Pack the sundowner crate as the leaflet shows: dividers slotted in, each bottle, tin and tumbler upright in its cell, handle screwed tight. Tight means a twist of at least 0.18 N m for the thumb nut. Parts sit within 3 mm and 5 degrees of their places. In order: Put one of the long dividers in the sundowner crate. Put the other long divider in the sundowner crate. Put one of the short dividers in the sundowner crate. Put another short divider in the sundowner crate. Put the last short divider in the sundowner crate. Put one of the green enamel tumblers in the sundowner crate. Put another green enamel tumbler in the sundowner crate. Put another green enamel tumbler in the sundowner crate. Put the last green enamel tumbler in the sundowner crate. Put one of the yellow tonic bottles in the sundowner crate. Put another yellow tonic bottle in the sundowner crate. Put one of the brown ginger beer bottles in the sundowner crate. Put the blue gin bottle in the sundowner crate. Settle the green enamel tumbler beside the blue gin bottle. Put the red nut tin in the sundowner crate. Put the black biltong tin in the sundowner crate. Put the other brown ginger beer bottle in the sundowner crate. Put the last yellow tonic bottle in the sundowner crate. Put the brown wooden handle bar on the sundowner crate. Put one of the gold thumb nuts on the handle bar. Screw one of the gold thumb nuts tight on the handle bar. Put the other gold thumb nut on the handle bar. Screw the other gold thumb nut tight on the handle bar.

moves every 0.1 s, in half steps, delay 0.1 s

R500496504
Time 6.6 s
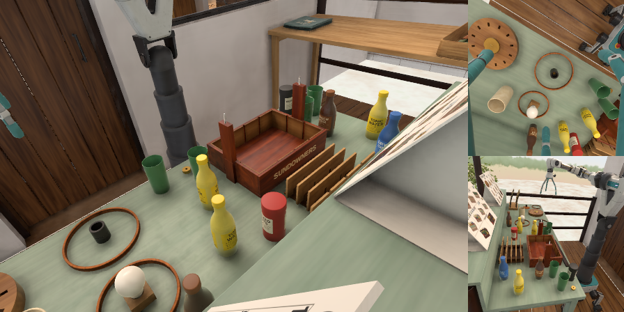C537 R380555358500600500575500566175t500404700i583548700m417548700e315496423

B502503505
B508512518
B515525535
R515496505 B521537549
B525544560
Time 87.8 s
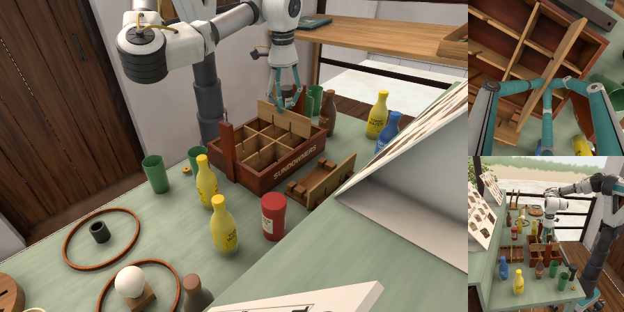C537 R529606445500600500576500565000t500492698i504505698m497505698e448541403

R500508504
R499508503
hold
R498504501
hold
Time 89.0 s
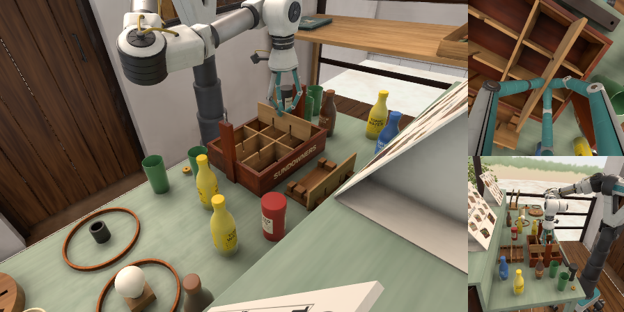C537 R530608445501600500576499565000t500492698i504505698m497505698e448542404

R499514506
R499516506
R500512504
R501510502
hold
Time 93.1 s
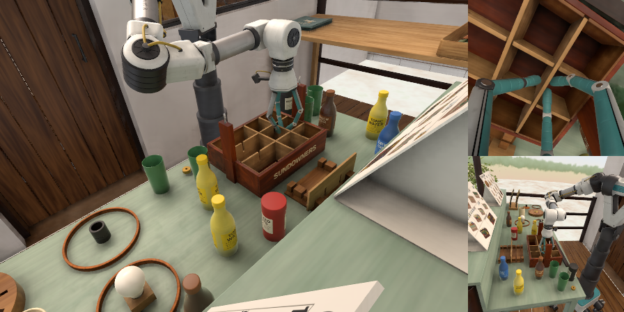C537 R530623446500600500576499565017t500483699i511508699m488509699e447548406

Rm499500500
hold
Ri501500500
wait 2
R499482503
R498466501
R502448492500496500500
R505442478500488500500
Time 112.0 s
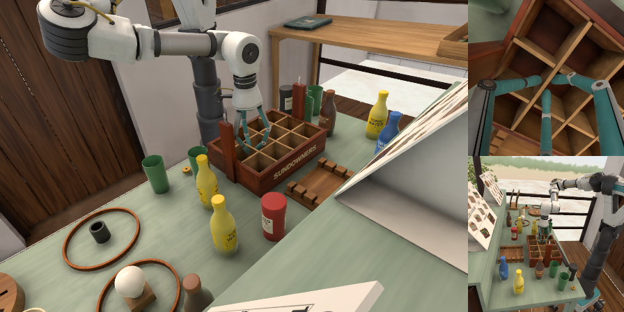C537 R503623422501600500570499571017t500485699i513507700m487508700e417524400

R506460506
R511444510t500498500i502501500m497501500
R522422517t500495500i504502500m496502500
R535410523t500499500i501501500m499501500
R542410526500508500500t500495500i504503500m495503500
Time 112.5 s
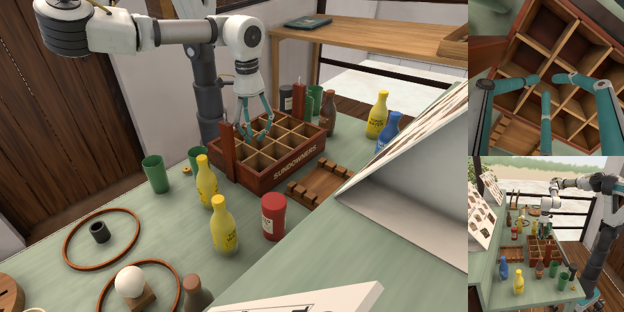C537 R506612423502600500570499571024t500481700i516509700m484509700e417522400

R541422524500520500500t500498500i501501500m498501500
R537434522500530500500t500493500i506503500m494503500
R534442521501536502500t500499500i501501500m499500500
R536444520501540502500t500494500i505503500m495503500
R536448520501540502500t500499500i501501500m499501500
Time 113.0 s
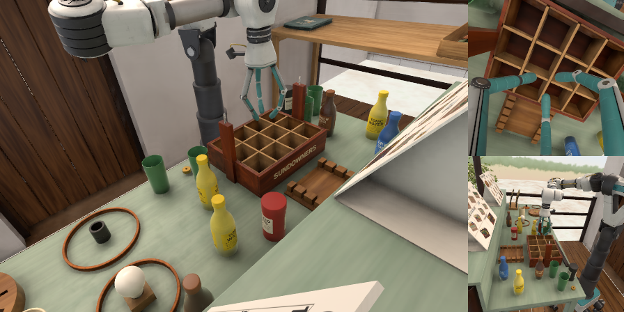C537 R514597428502600500582499558034t500476700i520512700m480512700e426523398

R536448520501540502500t500493500i506503500m494504500
R536448520500540500500t500499499i501501499m499501499
R538448519498540501500t500494499i506503499m495503499
R538448519498540501500t500499500i502501500m499501500
R537448517501540502500t500493500i506503500m494503500e547492497
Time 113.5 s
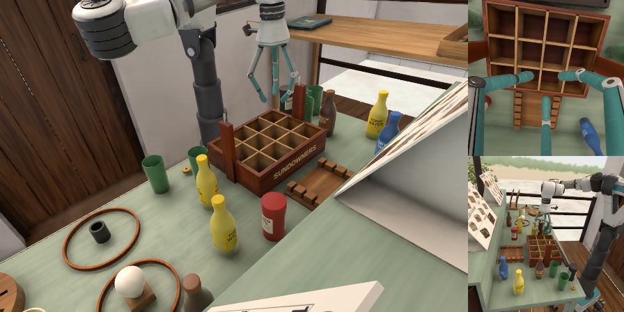C537 R522586431501600499595499530048t500469699i526515699m474515699e437525397

R535450516501540502500t500497500i503501500m497502500
R528458515501534502500t500492500i507504500m493504500
R523468514500526500500t500490500i509505500m491505500
R512480509500516500500i508505500
hold
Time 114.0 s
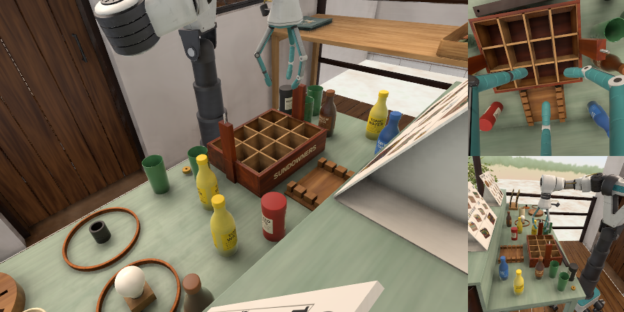C537 R529577434500600500600500504070t500458699i536520699m465521699e448524397

Rm498501500
hold
hold
B499505500
B497516500
B494531500
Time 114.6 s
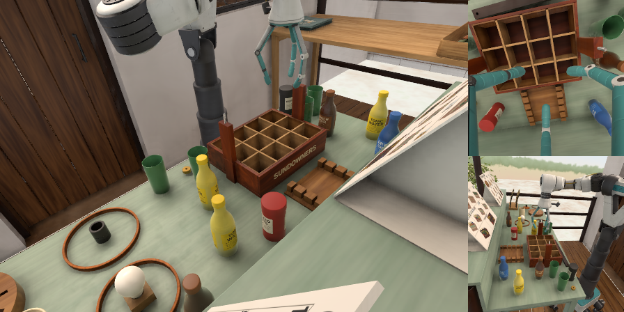C537 R529576434500600500600500502076t500456699i538522699m462522699e449524398

B492544500
B491552501
B491551501
B492543500
B494530500
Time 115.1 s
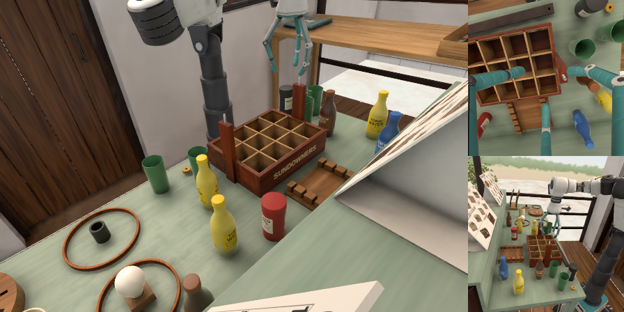C537 R537576458500600499600500503076t500456699i538522699m462522699e459524420

B497513500
hold
hold
hold
hold
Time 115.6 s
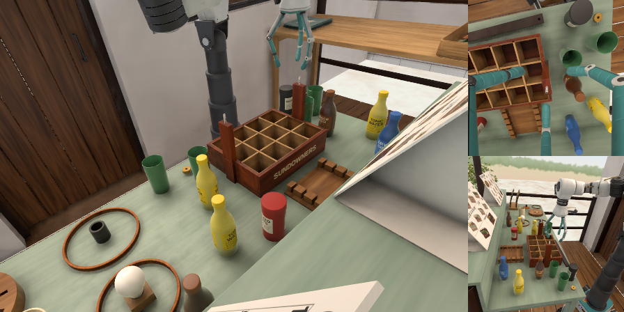C537 R539576464500600500600500502076t500456699i538522699m462522699e457523427

hold
hold
hold
hold
hold
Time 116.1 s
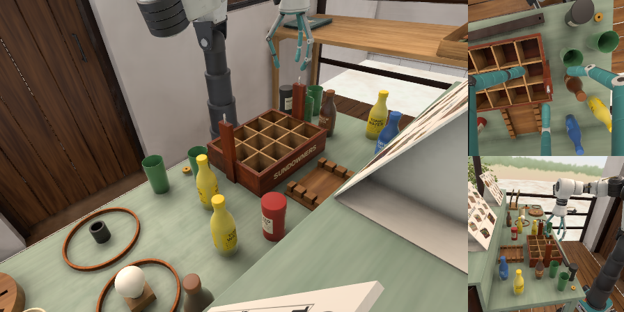C537 R539576465500600500600500503076t500456699i538522699m462522699e459524428

hold
R512506516 B500500500
R532514532
R555526555e563508511
R570538565
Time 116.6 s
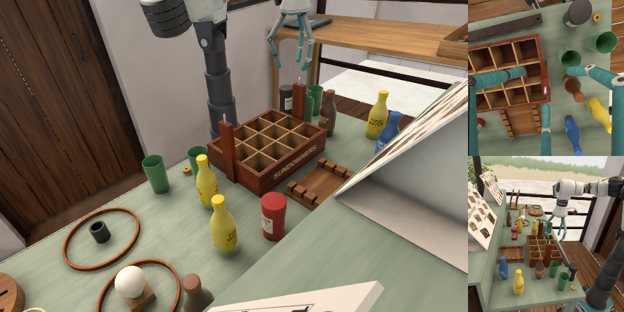C537 R540577466500600500600500503076t500456699i538522699m462522699e462525428

R567560560
R552582546
R528602527
R511612514e492546514
R501612506
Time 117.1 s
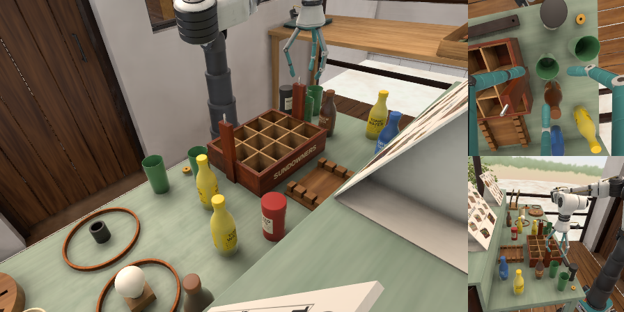C537 R554592477499600500600501503076t500456699i538522699m462522699e476532433

R497602502
R496582500
R497560499
R497540499
R498528501
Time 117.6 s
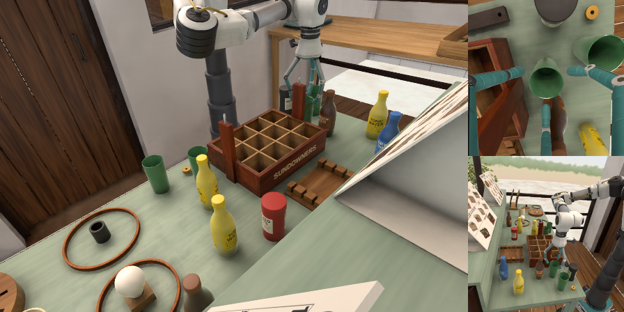C537 R554613477499600500600501503076t500456699i538522699m462522699e473541436

R498514501
hold
R499500503
hold
hold
R500498504t500502500i497498500m503498500
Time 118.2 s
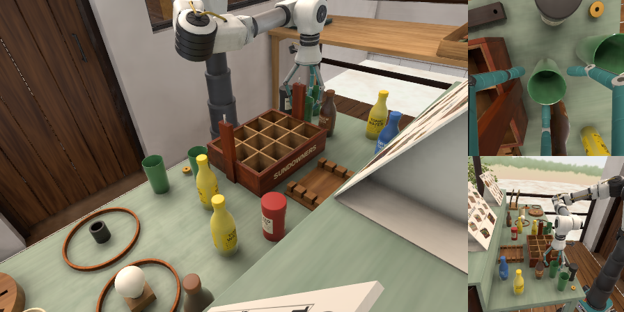C537 R554617477500600500600500503076t500456699i538522699m462522699e473542436

Rt500507499i492495499m509495499
R501498506t500505500i496498500m504498500
R500498504t500505500i496498500m504498500
Rt500504501i496498501m503498501
Rt500504500
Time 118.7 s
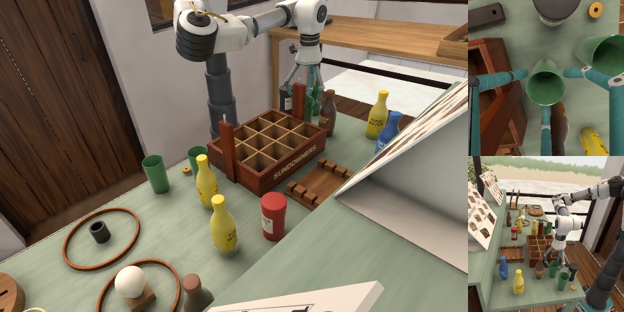C537 R554617478500600500600500503062t500462699i532519699m468519699e473542437

Rt500505500i496498500m504497500
Rt500505500i495497500m505497500
Rt500500501m501500500
Rt500504499i495497499m506497499
Rt500512497i486492496m515491496
Rt500520494i477487492m524486492
Rt500520495i475485492m526485492
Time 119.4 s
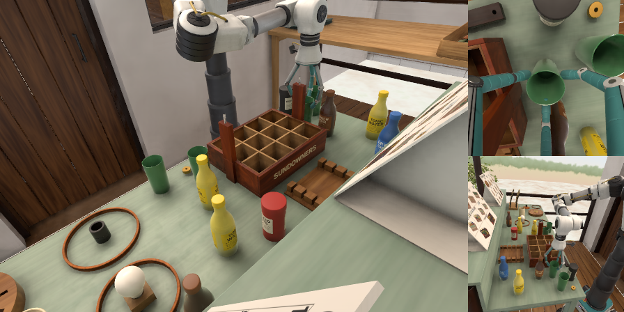C537 R554617477500600500600500503052t500467699i528516700m472516700e473542437

Rm525485492
Ri476484492
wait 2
R499490503
R499480503
R499468503
R498456504
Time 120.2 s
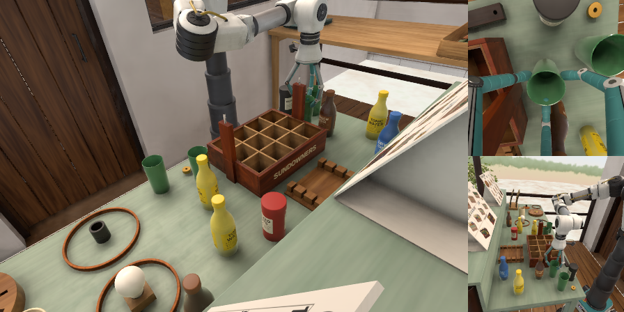C537 R554616477500600500600500503050t500469699i527517699m472516699e473542436

R496438505
R496418505
R493408507
R490408506e504456483
R479424504501490502500
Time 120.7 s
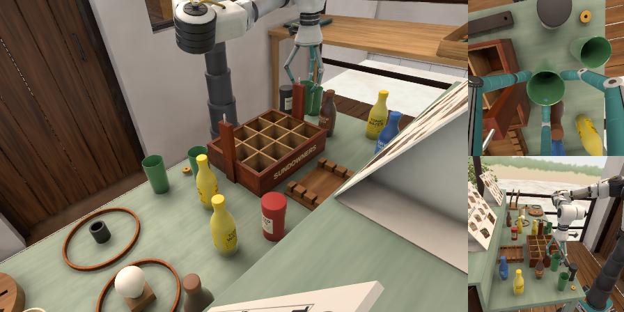C537 R553601478500600500600500503050t500469699i527517699m472516699e474537434

R466442502500478500500
R452466502500468500500
R442482501500460500500t500518496i477483492
R437492497500458500500
R437494489498456501500
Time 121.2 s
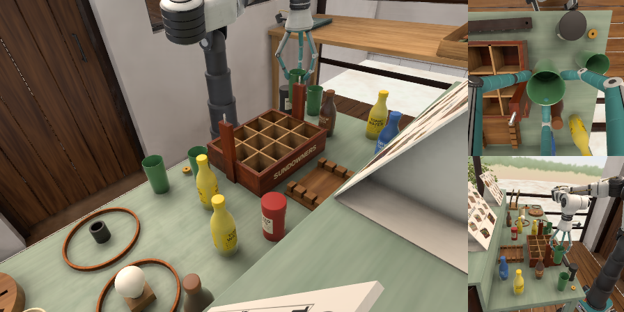C537 R545591478501600500597500523050t500468699i527516699m473516699e468530431

R436494476499456503500
R438494463499456503500
R438496453501458502500
R443496448500458500500
R460498442500464500500
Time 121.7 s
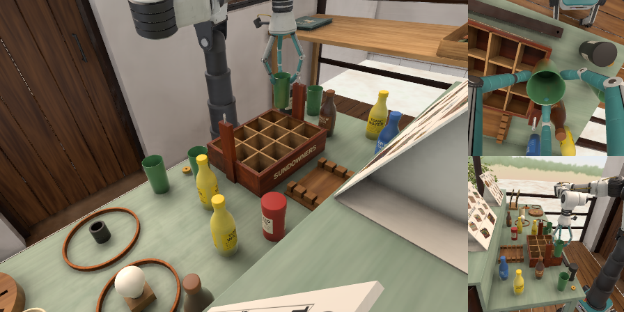C537 R531591470500600500585500553050t500468699i527516699m473516699e453525427

R483498438500472500500
R510500435498484501500
R530502437498492501500
R539508448
R539512460
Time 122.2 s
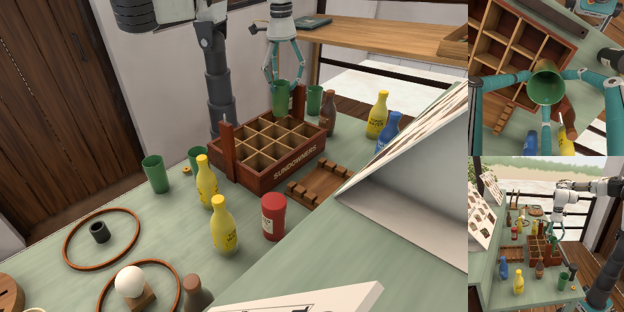C537 R531591456500600500575500566050t500468699i527516699m473516699e444521427

R531512474
R520510487
R511504495
hold
hold
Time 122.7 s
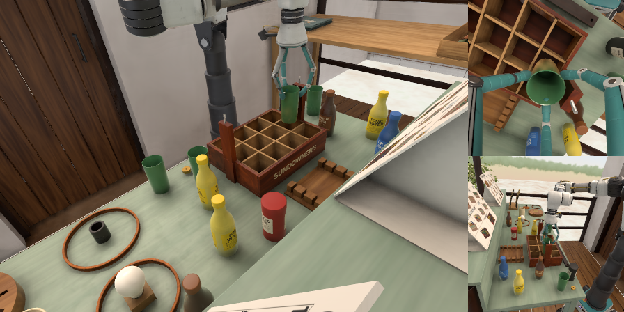C537 R536594451500600500575501566050t500468699i527516699m473516699e448523427

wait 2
R499502506
R499510506
R497528507
R497544507
R496556505
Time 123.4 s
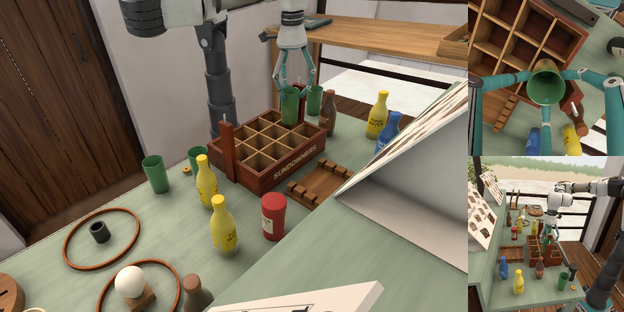C537 R536596451500600499575501566050t500468699i527516699m473516699e448524427

R498562504e493514504
R499566503
R500564504
R500550504
R499532503
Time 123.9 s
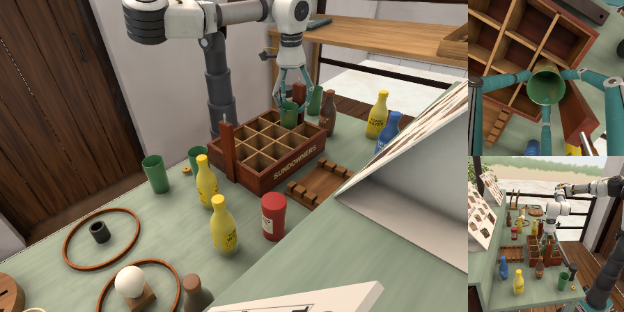C537 R536610452499600500575501566050t500468699i527516699m473516699e448528428

R499516503
R499508503
hold
hold
R500502504t500514497i481488494m517489495
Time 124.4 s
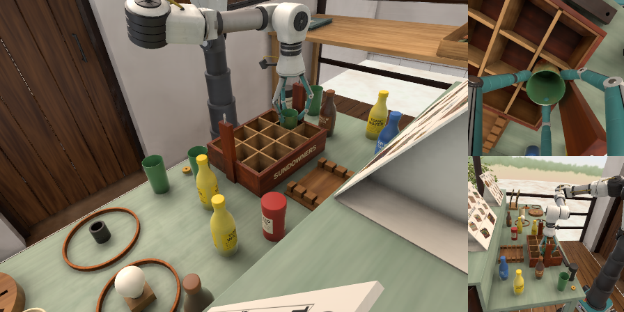C537 R536615451500600499575501566050t500468699i528515699m473516699e448530429

Rt500505499i493496499m506496499
Rt500499500i501500500m500501500
Ri501501500m499501500
Rt500499500i502501500m499501500
Rt500498500i502501500m498501500
Rt500495500i505503500m494503500
Rt500493500i506504500m493504500
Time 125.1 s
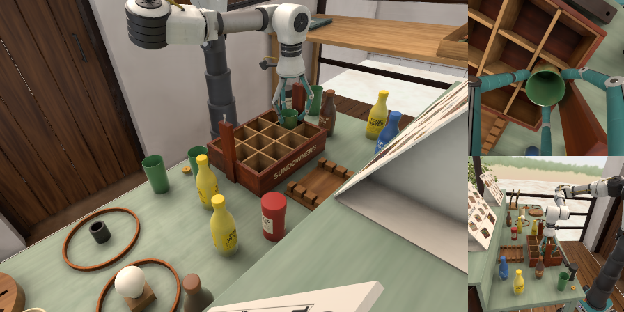C537 R536616452500600499575501566056t500465699i530517700m471517699e448530429

Rt500495500
hold
hold
hold
R499486503
R499470503
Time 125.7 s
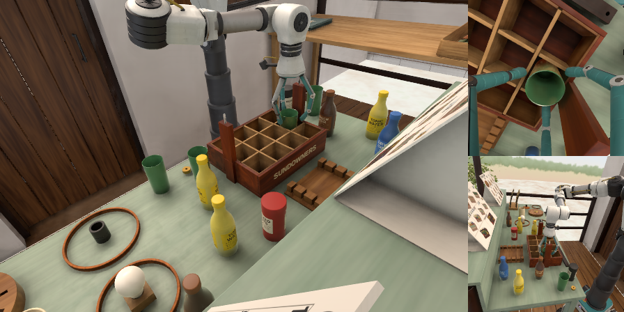C537 R536616452500600499575501566070t500458699i536520699m465521699e448530429

R499444503
R499422506
R497400507
R499384506
R500374504
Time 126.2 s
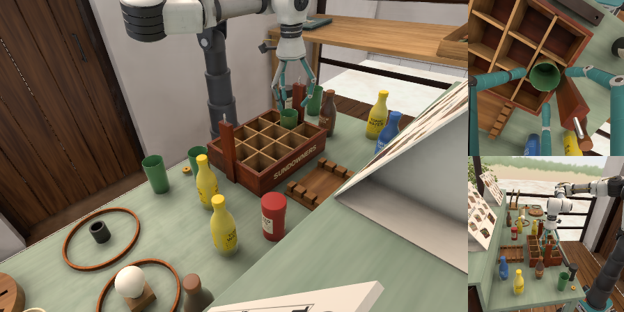C537 R536601452500600499575500566070t500458699i536521699m464521699e448526428

R504372507
R517396532501510502500e531468493
R534428563501520502500
R549464592501528502500
R559488607500532500500
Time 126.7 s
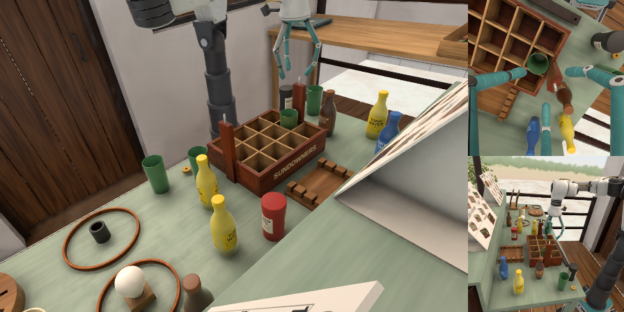C537 R540579458500600500579500561070t500458699i536521699m464521699e453519426

R562510612500534500500
R565526610500534500500t500499500i501501500m499501500
R565546601500532500500
R564562592502528499500t500498500i502501500m498501500
R561572587501526497500
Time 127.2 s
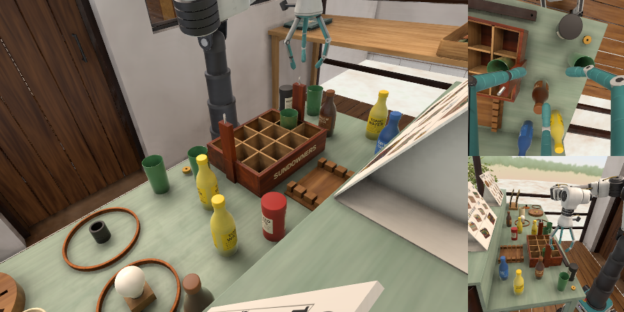C537 R554584481499600499592501539072t500458699i536521699m464521699e477526432

R559576584501526497500i502501500m498501500
R554580580499524498500e561550545
R546582571499522498500
R533576550499514498500
R518566529
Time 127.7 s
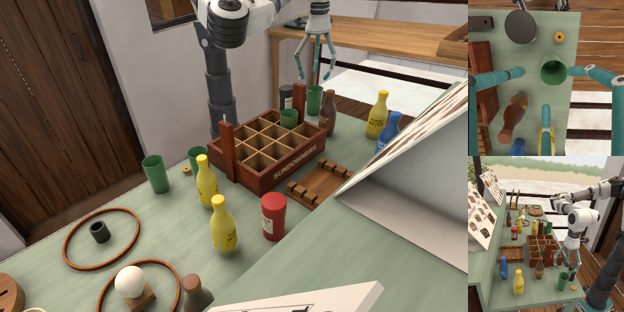C537 R566601498499600499598501522075t500456699i538522699m462522699e493538442

R506558513
R499556506
R498546501
R498538501
hold
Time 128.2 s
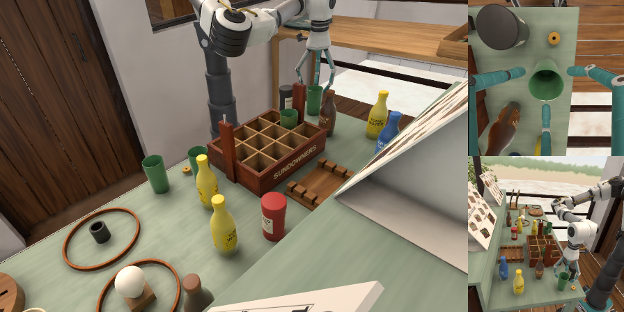C537 R567613500500600499598500520075t500456699i538522699m462522699e494545446

R499508503
hold
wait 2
R500498500t500502500i497498500m503498500
R502498499t500506500i491495499m508495499
Rt500504500i496498500m504498500
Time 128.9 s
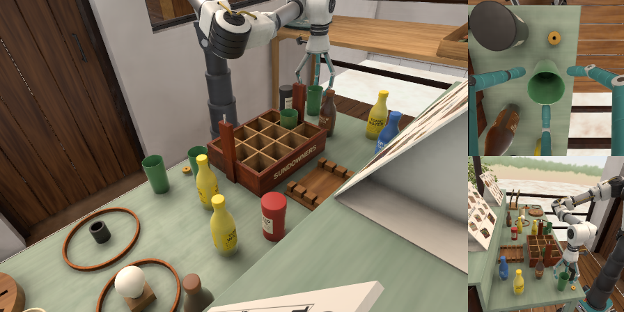C537 R567616500500600500598500520074t500457699i538522699m462522699e493546446

Rt500504500i496498500m504498500
R501498502t500504501i497498501m503498501
hold
Rt500505500i496498500m504497500
Rt500506500i495497500m504497500
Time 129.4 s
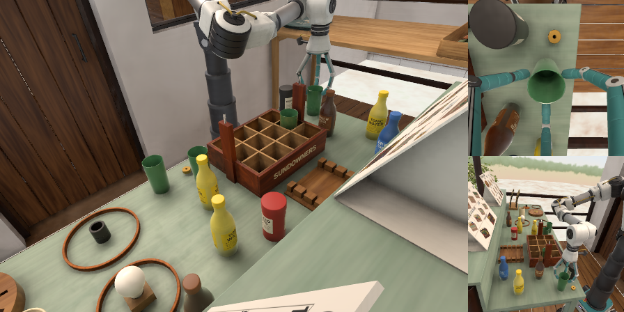C537 R568616499500600500598500520057t500464700i530517700m470518700e493546446

Rt500506500m505497500
Rt500505499i494496499m506496499
Rt500512496i484491495m516491495
Rt500519494i475486492m525486492
Rt500520495i475486492m526485492
hold
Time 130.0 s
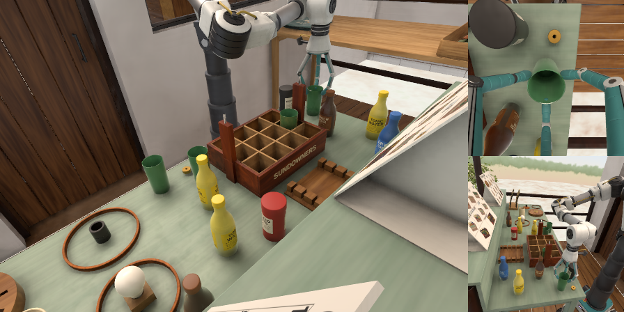C537 R568616499500600500598500520051t500468699i527516699m472517699e493546446

Rt500518496m525484492
hold
Ri475486492
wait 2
R499490503
R499482503
R500468500
R497456499
R493434497
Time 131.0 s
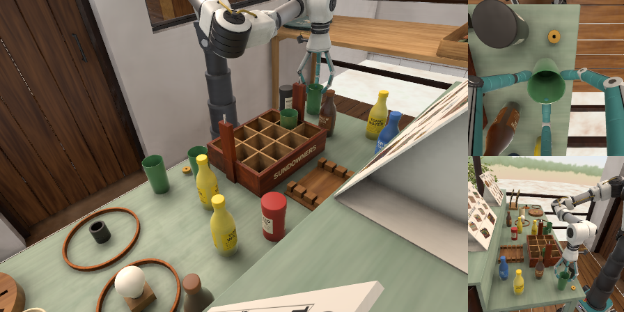C537 R568614499500600500598500520051t500469699i527516699m472517699e493545446

R489416497
R487404494
R479404489
R456422471501492502500e464454464
R432446450501482502500
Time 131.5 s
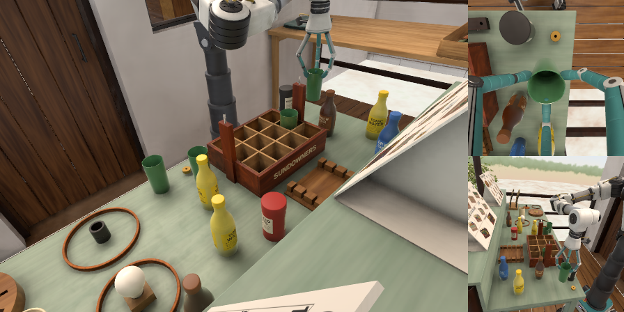C537 R566597497501600500598499520051t500469699i527516699m472517699e494538443

R413472434501474502500
R403488426500470500500
R398496426498470501500
R399498428498472501500
R406498431499474503500
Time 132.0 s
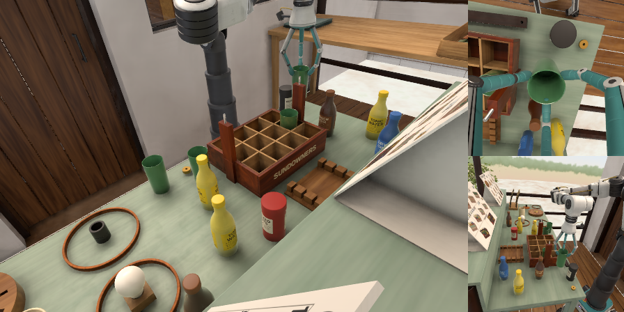C537 R548591483501600500593499538051t500469699i527516699m472517699e473530432

R411498432499476503500
R416500432501476502500
R416498432500478500500m525483491
R416496432500478500500
R419496433498478501500
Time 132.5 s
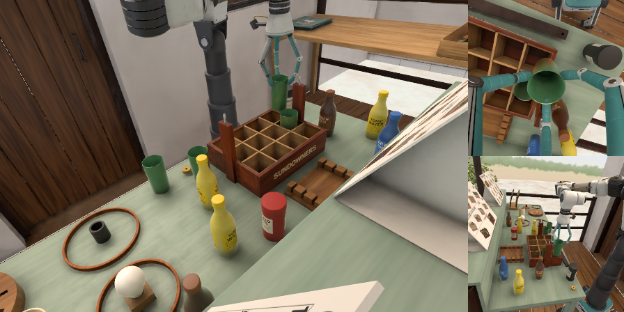C537 R528591467500600500584500554050t500469699i527516699m472517699e446522427

R432498427498478501500
R452498422498482501500
R487498421498488501500
R516498427
R535504439
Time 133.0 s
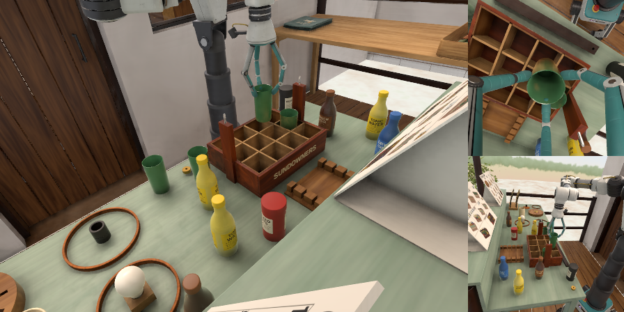C537 R515591450500600500575500566050t500469699i527516699m472516699e426513428

R538510451
R529512468
R520512483
hold
R504502502
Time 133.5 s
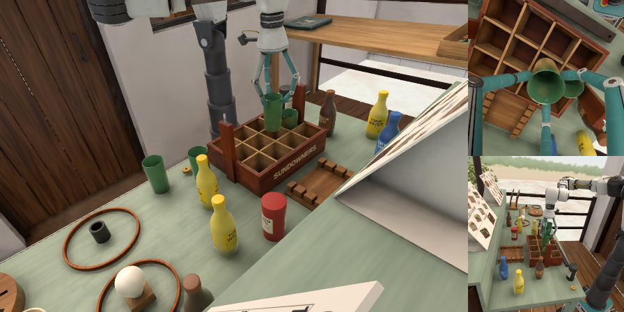C537 R522593440500600500574500567050t500469699i527516699m472516699e431515428

R500498504
hold
hold
R500502504
R502508503
R503524505
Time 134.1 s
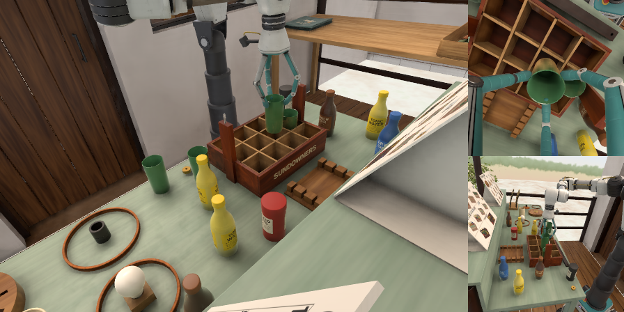C537 R522594439500600499574501567050t500469699i527516699m472516699e432516428

R505540504
R502554503e501510502
R499560503
R498560504
R498558504
